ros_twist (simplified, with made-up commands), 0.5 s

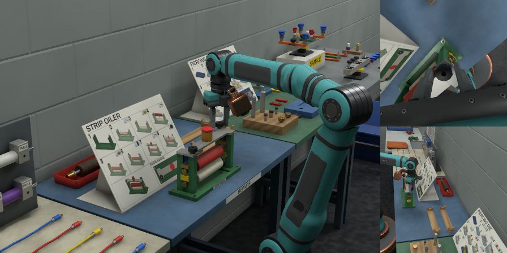R 351 -207 996, 0 0 -100, -75 -66 0, 41. Base. Camera -169 1783 1724, 28 -90 -34, -95 -30 0

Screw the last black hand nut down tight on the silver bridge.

twist: {linear: {x: 0.000, y: 0.000, z: 0.001}, angular: {x: 0.00, y: 0.00, z: -0.40}}
gripper: {position: 0.001}
cmd_vel: {linear: {x: 0.000, y: 0.000}, angular: {z: 0.000}}
